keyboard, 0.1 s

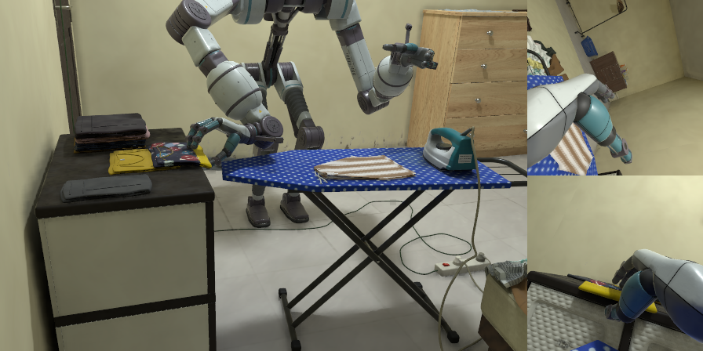R -165 435 1310, -59 52 -61, -55 -82 -17, 54, tips 21 21 153, 30 95 155, 6 95 154. L 460 178 1581, -66 -14 -74, -72 -16 68, 119, tips 21 13 152, 30 -130 154, 6 -130 154. Camera 1082, 1 36 93, 100 -2 0

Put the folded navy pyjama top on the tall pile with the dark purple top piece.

R> x4 thumb 0 4 0 index 0 -3 0 middle 0 -2 0
